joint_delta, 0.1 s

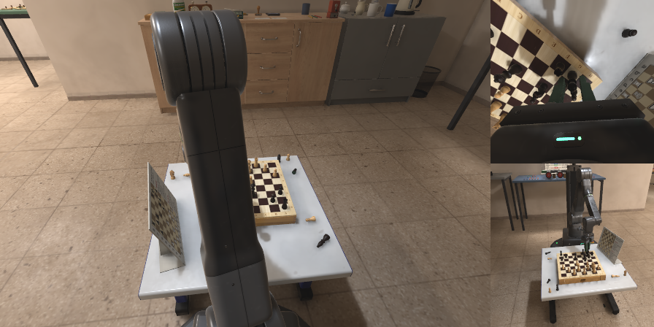R joints -20 31 103 0 47 -31, 461 74 488, 0 0 -100, -78 63 0, 28. Torso joints 20. Base. Camera -83 1 1075, 79 1 -61, 1 -100 0

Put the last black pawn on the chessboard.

R500487494500519500500 B500500500
